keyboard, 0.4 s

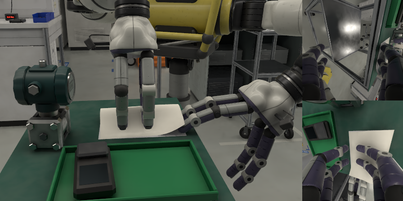R -37 300 682, 3 95 -32, -7 33 94, 27, tips 29 -26 234, 29 26 234, -29 26 234, -29 -26 234. L 160 407 720, -74 67 -6, -66 -75 -5, 202, tips 29 117 235, 29 -117 235, -29 -117 235, -29 117 235. Camera 1309, 0 35 94, 100 0 0

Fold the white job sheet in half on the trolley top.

R> f7 s2 z5 index 0 1 0 middle 0 1 0 ring 0 -1 0 L> d4 r4 w1
